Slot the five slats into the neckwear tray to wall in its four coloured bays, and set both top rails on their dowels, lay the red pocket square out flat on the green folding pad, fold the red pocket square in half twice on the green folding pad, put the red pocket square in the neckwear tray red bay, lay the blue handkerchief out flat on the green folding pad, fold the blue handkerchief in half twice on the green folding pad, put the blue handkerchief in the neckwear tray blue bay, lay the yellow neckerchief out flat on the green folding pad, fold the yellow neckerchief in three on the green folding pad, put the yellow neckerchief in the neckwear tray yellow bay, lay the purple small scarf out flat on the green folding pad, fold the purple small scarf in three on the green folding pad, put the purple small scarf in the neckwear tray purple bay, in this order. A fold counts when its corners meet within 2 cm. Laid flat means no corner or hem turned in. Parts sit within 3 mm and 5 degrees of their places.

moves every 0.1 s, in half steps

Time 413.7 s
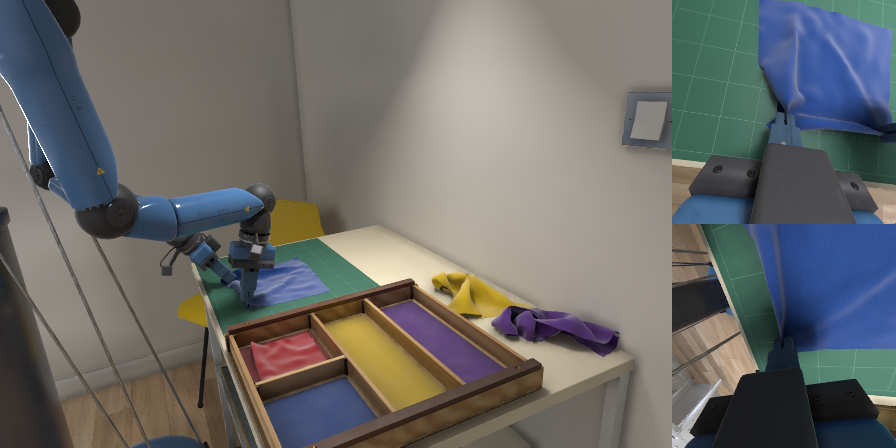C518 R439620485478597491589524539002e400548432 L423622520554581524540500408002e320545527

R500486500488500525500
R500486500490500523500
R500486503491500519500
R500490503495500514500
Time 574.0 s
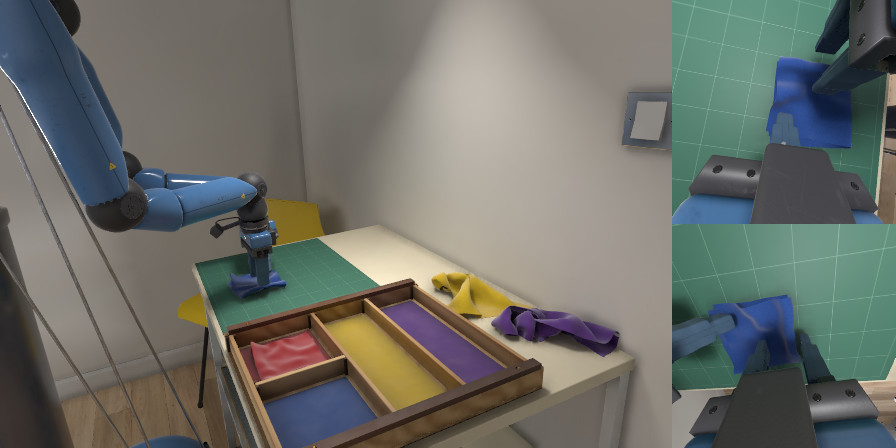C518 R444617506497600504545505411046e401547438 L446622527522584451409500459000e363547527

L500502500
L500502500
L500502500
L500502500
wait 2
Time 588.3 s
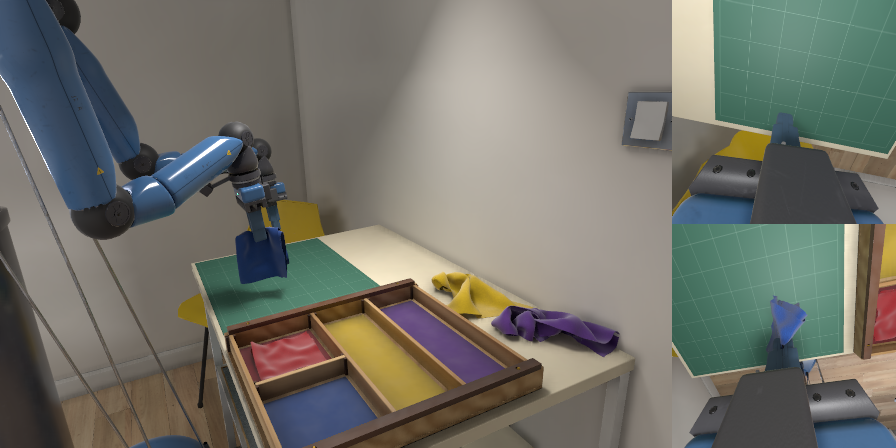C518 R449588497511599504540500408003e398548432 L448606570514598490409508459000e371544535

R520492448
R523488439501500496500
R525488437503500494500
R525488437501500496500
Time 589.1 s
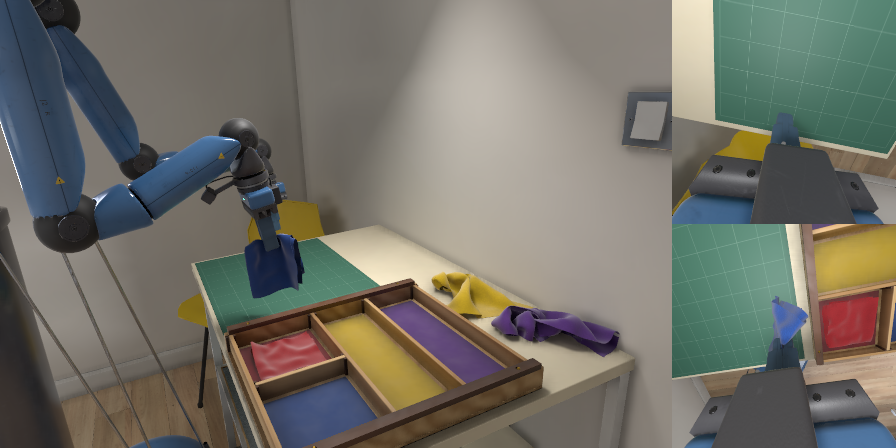C518 R460584472515599508540501408003e390549421 L448606570514598490409509459000e371544535

R522498434
R524502435499502499500
R524502435
R524502435
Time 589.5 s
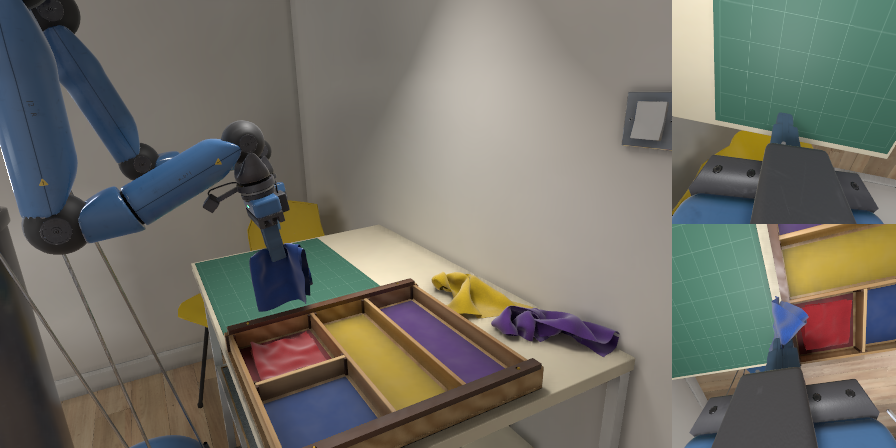C518 R465584455516598508540501408003e387549420 L448606570514598490409509459000e371544535

R524502435
R521504435
R518504438499500501500
R517506443
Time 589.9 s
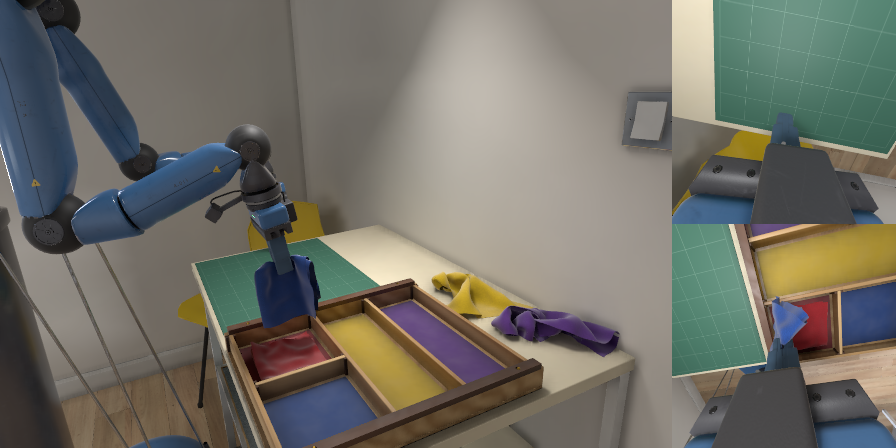C518 R470585441515599508540501408003e386549420 L448606570514598490409509459000e371544535

R516508447499500504500
R513510450499500504500
R512510448497500506500
R510510450497500506500
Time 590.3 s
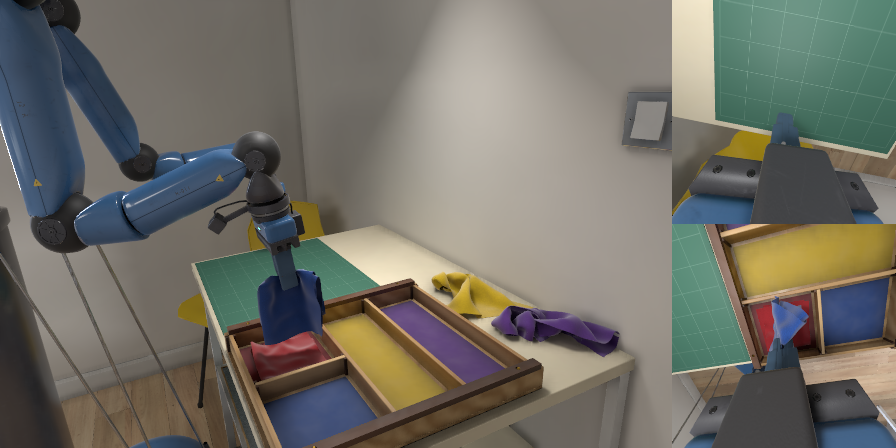C518 R473587431512599507540502408003e389549421 L448606570514598490409509459000e371544535

R512510451499500504500
R512510451499500504500
R510512453499500507500
R509512457499500507500
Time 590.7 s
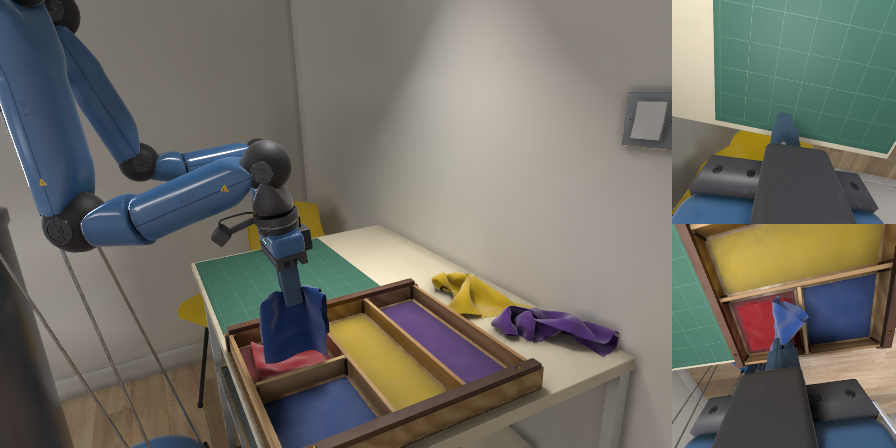C518 R475589420507599507540503408003e393549421 L448606570514598490409509459000e371544535

R509512460499500504500
R508514464499500504500
R507514469500500506500
R506514470500500506500
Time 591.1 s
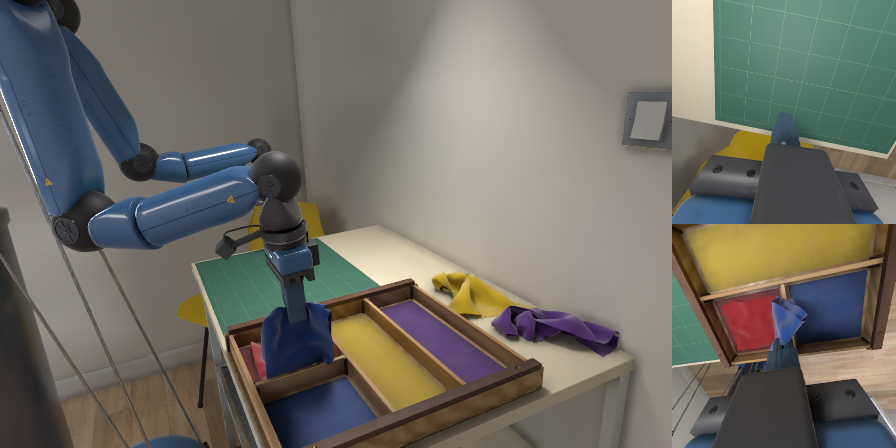C518 R477593411502600507540506409003e398549420 L448606570514598490409509459000e371544535

R507514471500500506500
R507514471500500506500
R507512474502500504500
R505506486
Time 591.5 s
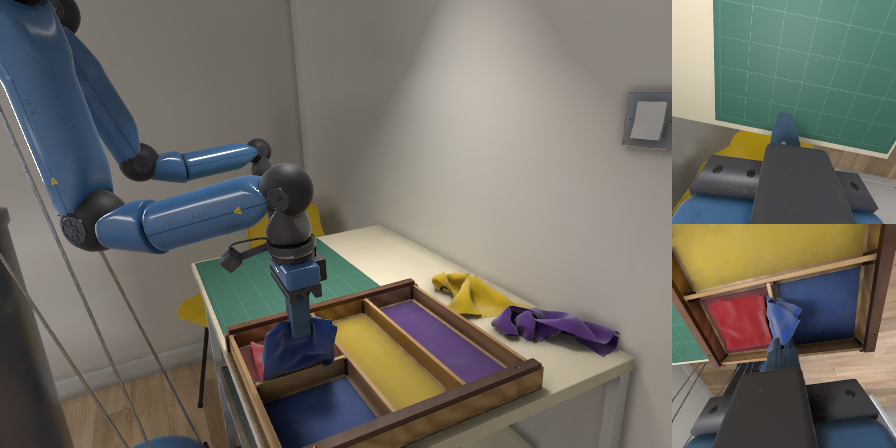C518 R479596406499600508540508409003e402548419 L448606570514598490409509459000e371544535

R501502496
hold
hold
R504506490500500503500
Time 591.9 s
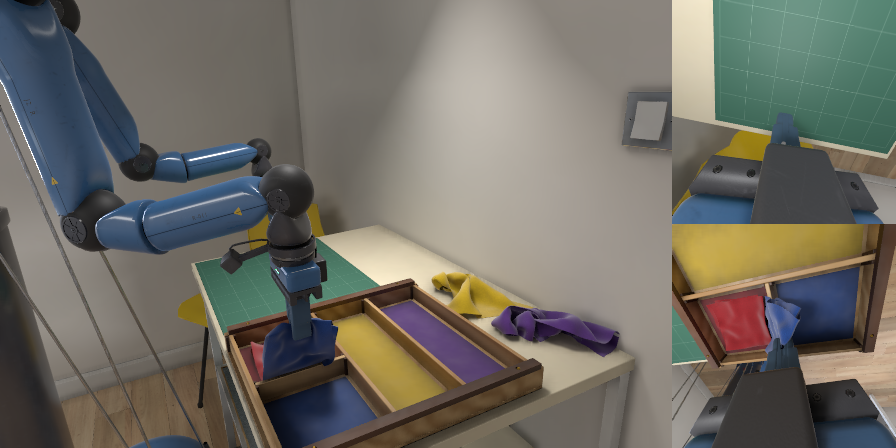C518 R479596405499600508540508409003e402548419 L448606570514598490409509459000e371544535

R508512480
R510514477503500503500
R510514477503500503500
R510516477
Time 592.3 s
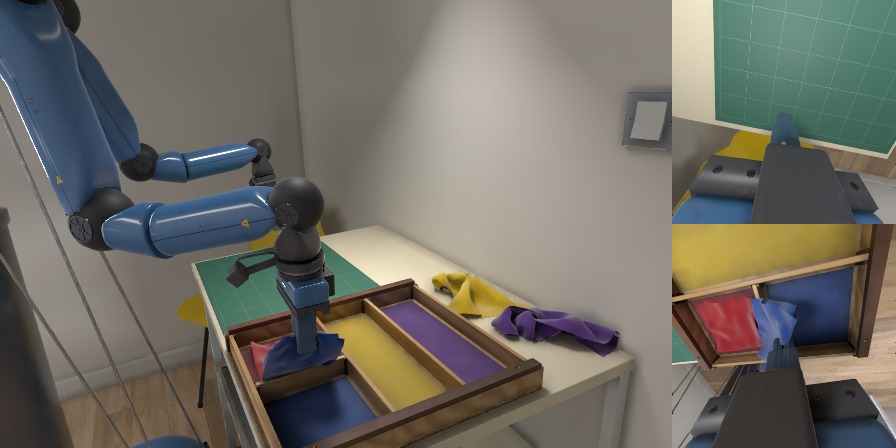C518 R481600400496599510540511409003e406548417 L448606570514598490409508459000e371544535

R509518478
R508518480500500500500
R508520480
R509520478
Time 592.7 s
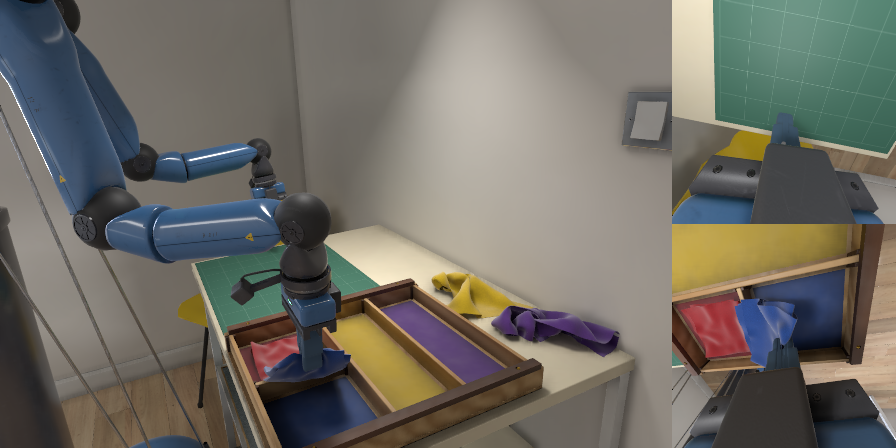C518 R483604396496599510540511409003e409547415 L448606570514598490409509459000e371544535

R509520478
R508520480
R508520483
R509520484
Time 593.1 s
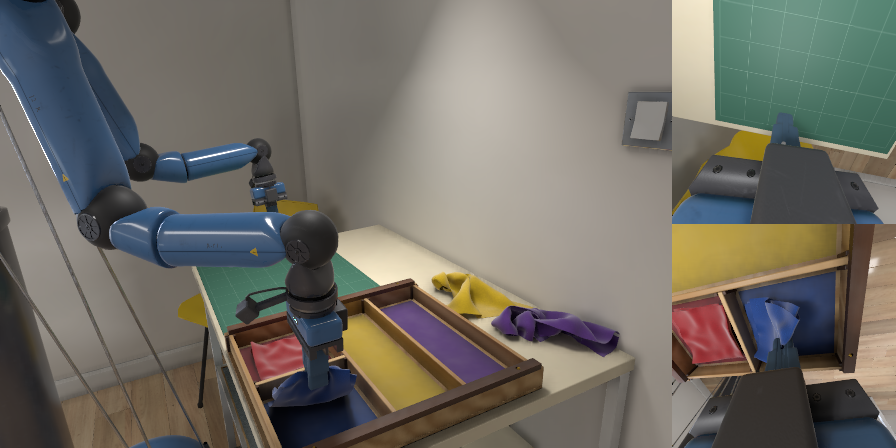C518 R485609391496599510540511409003e412546413 L448606570514598490409509459000e371544535

R506520484497500500500
R506520484496500499500
R506522484
R505520486499500499500
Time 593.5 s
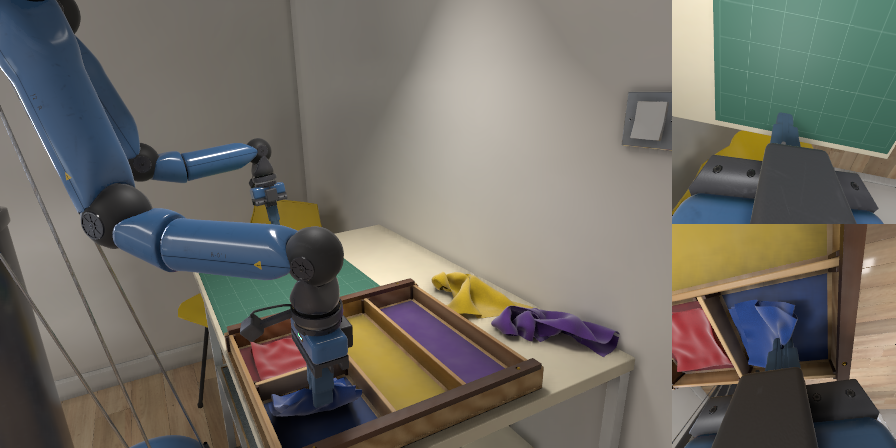C518 R486614388496600508540509409003e414545412 L448606570514598490409509459000e371544535

R506520487497500497500
R505518488
R504518490
R504516493497500500500
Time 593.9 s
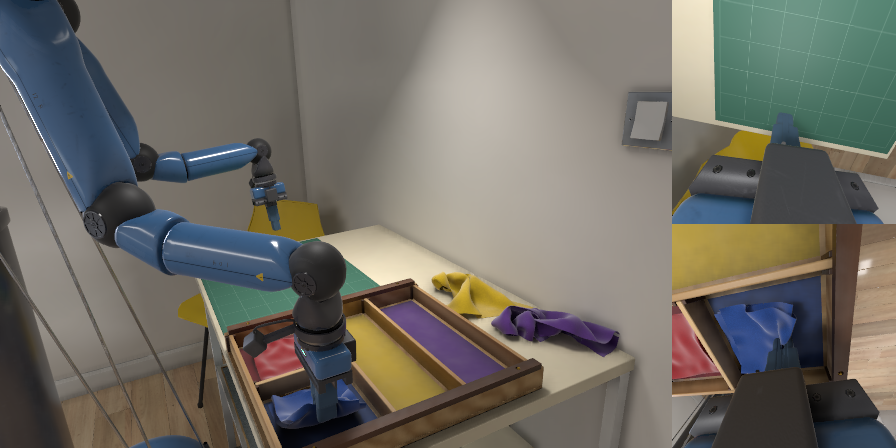C518 R487618385497600507540507409003e416545411 L448606570514598490409509459000e371544535

R503516494
R503514494499500499500
R503510494
R501506496499500499500
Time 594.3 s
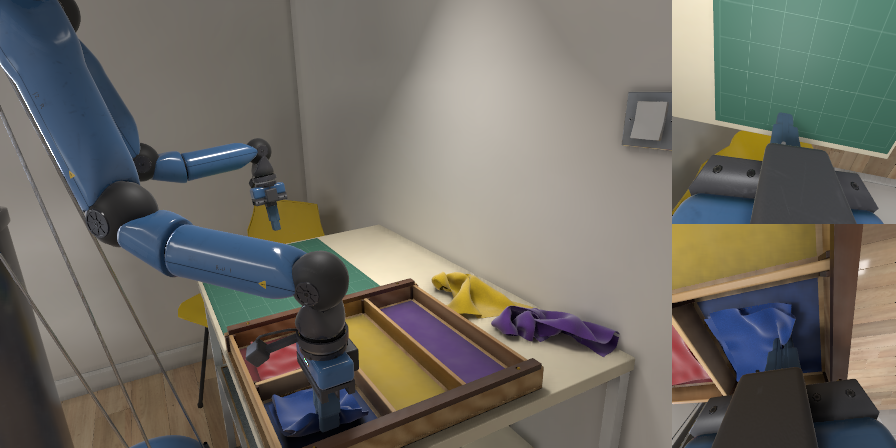C518 R488621384498600506540506409003e417544410 L448606570514598490409509459000e371544535

R500504497
hold
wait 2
R500502500
hold
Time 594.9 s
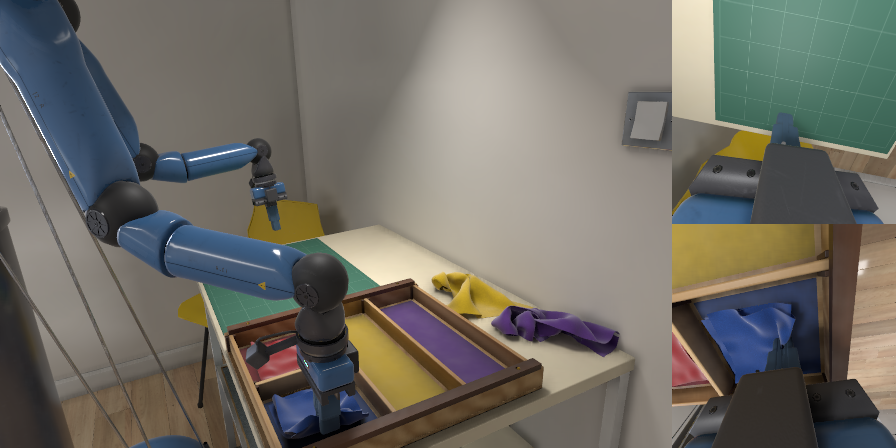C518 R488621384498600505540505409003e417544410 L448606570514598490409509459000e371544535

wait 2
R500500497
R503500494
R504500493
R504500493
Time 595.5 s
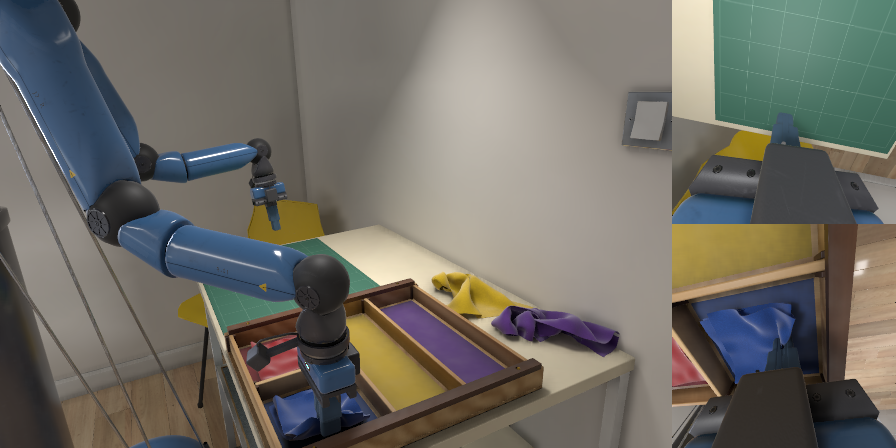C518 R488622383498600505540506409003e418544410 L448606570514598490409509459000e371544535

hold
hold
hold
R499500499500500500517
R500498497
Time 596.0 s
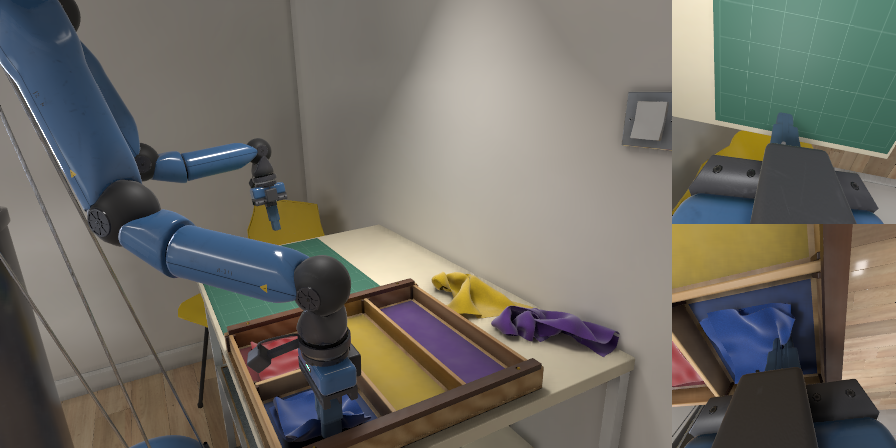C518 R489622382498600505540506409003e418544409 L448606570514598490409509459000e371544535

R503498497
R503496497
R501492496
R500486497
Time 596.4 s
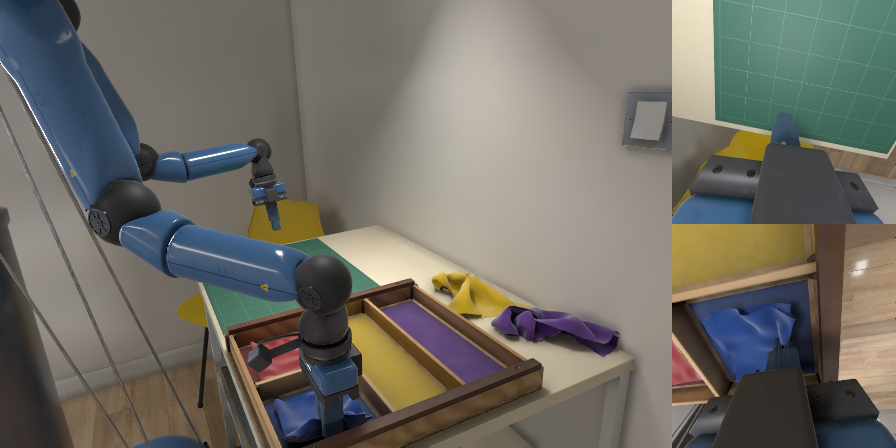C518 R489621382498600505540506409003e419544409 L448606570514598490409508459000e371544535

R500480500
R499476501
R499474501
R500474503
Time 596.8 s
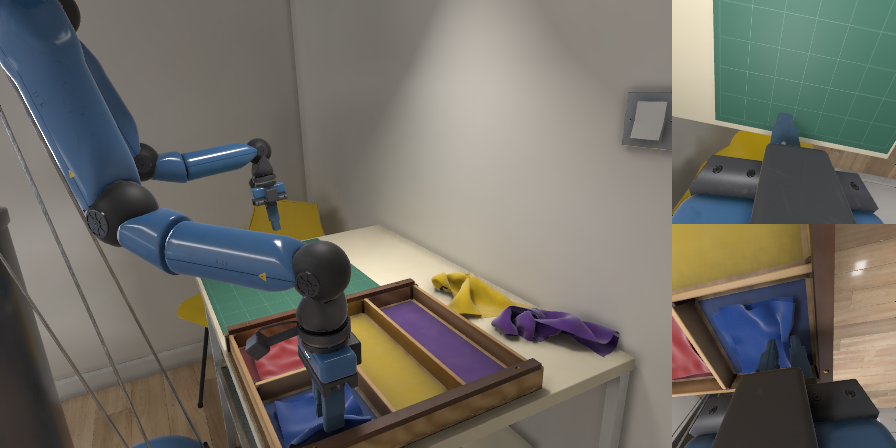C518 R489616382498600505540505409020e418544410 L448606570514598490409509459000e371544535

R502476510499500499500
R504476520
R503478530496500499500
R503480532494502497500
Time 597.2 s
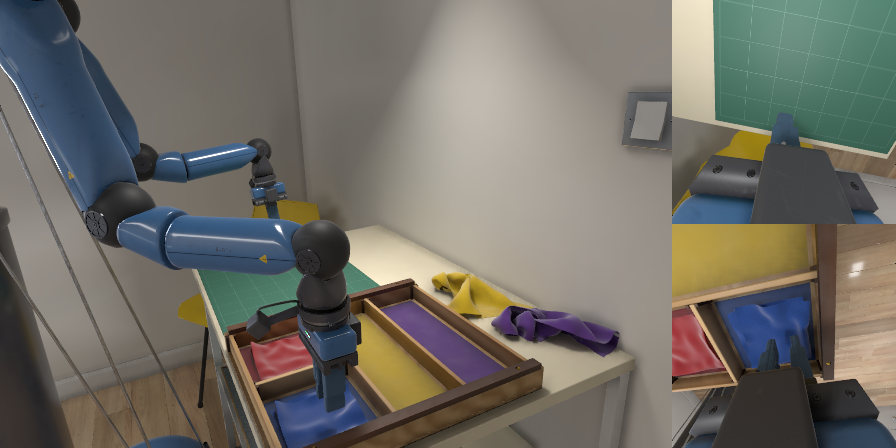C518 R490611386499600503540503408020e416545412 L448606570514599490409509459000e371544535

R503482532496500499500
R503484527497500500500
R502488521499500499500
R501492514499500499500
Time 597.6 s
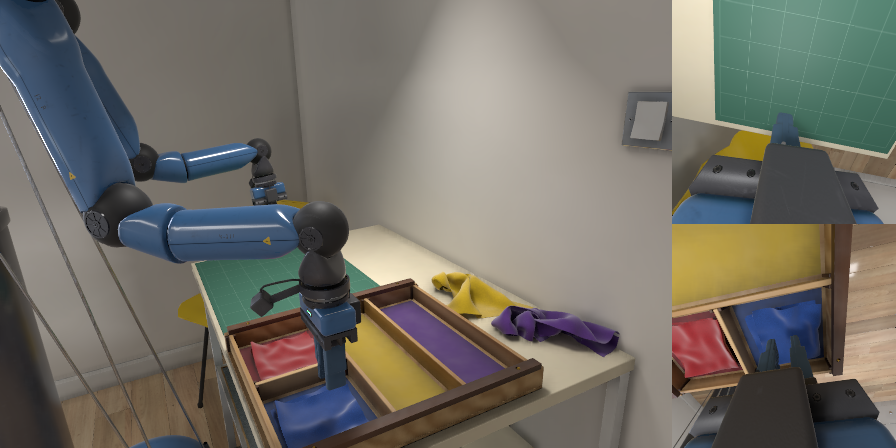C518 R490607392500600500540500408020e414546414 L448606570514598490409508459000e371544535

R500496506
hold
hold
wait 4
R500504506500500500480
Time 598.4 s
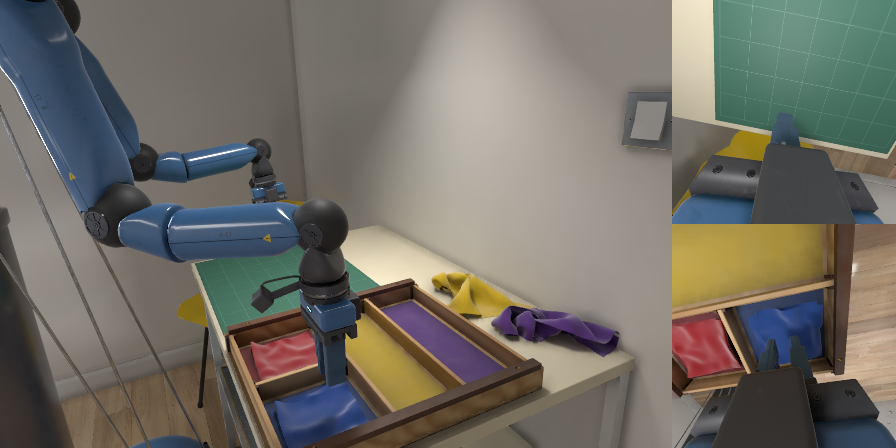C518 R490607393500600500540500408020e413546415 L448606570514598490409509459000e371544535

R503510511500502500500
R505514515
R505516518500502500500
R505518521500504500500
